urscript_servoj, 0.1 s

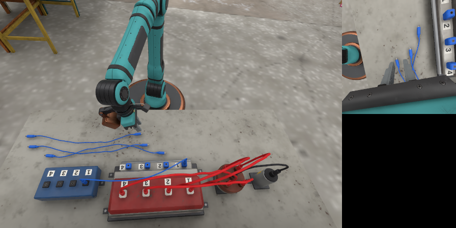R joints 38 -4 109 16 81 68, 514 -275 107, 9 27 -96, 95 -32 0, 24. Base. Camera 892 -355 720, -50 32 -81, 44 89 8
servoj([0.6602, -0.0719, 1.8959, 0.2777, 1.4162, 1.1842])
rq_move(200)
set_base([0.000, 0.000, 0.0000])

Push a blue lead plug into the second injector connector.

servoj([0.7706, -0.0515, 1.9320, 0.3932, 1.4420, 1.0960])
set_base([0.000, 0.000, -0.0001])
